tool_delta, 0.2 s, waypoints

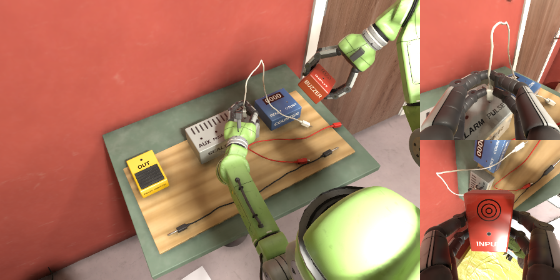R 236 664 672, -67 74 -8, 64 52 -56, 63, tips 18 -40 147, 18 39 146, -18 38 147, -18 -41 147. L 44 822 733, 19 13 97, 98 0 -19, 0, tips 18 2 146, 18 -5 146, -18 -12 145, -18 12 145. Base. Camera 956, -6 80 60, 100 8 0

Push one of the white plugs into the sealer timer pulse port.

R499500498500500500485t500529492i501456485m501456484r501542487 L496501501t500472481i500539471m500536477r500465478 B500500500
